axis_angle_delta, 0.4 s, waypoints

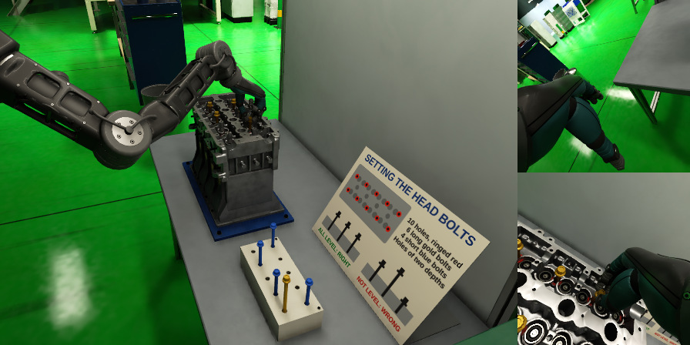R 544 -614 309, 3 2 -100, 64 -77 0, 4, tips 15 37 124, 24 56 125, 6 57 125, -10 43 56. L 576 -4 163, 0 0 -100, -100 0 0, 96, tips 15 12 123, 21 -106 124, 4 -106 125, -13 -107 122. Camera -445 -968 782, 80 26 -54, 31 -95 0

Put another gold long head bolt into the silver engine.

right position: 0.1 0.0 0.0; rotation: 0.25 -0.96 -0.15 0.1; gripper: 0.3; thumb: 0.0 -0.1 0.0; index: 0.0 0.1 0.0; middle: 0.0 0.1 0.0; ring: 0.0 -0.1 0.1
left position: 0.0 0.0 0.0; rotation: -0.13 -0.18 -0.98 0.1
